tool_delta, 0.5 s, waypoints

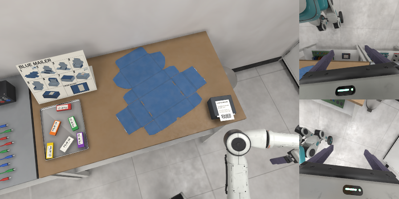R 622 990 124, 0 100 0, 90 0 44, 128. L -264 901 -144, 0 100 0, -90 0 -44, 128. Base. Camera 1181, 1 93 37, 100 -1 0

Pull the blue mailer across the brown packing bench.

B523500492
